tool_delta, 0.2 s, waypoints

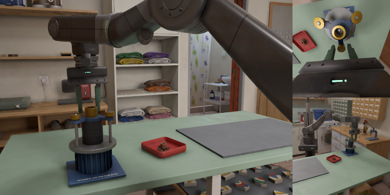R -172 142 718, 1 100 2, -95 1 -31, 40. Camera 318, 0 16 99, 100 1 0

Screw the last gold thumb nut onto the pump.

R499500500499500443500
